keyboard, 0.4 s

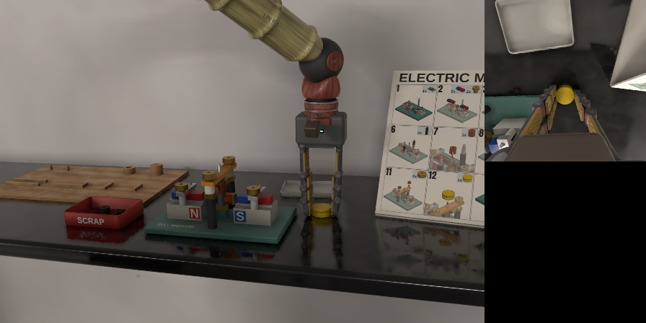R 140 351 981, 0 100 0, 96 0 -30, 38. Camera 376, -1 26 97, 100 5 0

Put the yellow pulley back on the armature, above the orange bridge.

> a24 r49 s3 x5
